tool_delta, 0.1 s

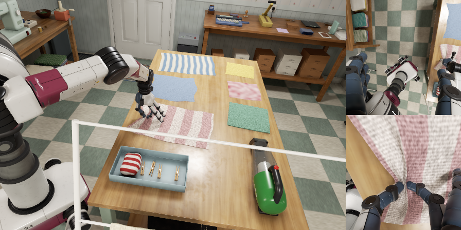R -90 793 983, 2 100 0, 98 -2 -22, 2, tips 0 -8 144, 23 92 138, 0 12 146, -23 93 137. L -353 214 1106, -20 96 19, 96 23 -15, 126, tips 0 76 145, 23 -74 147, 0 -74 147, -23 -74 147. Camera 813, 4 62 78, 100 -7 0

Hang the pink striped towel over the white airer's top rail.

R500500500500500500498t500523486i500494504m500462476r500496503 L500500500
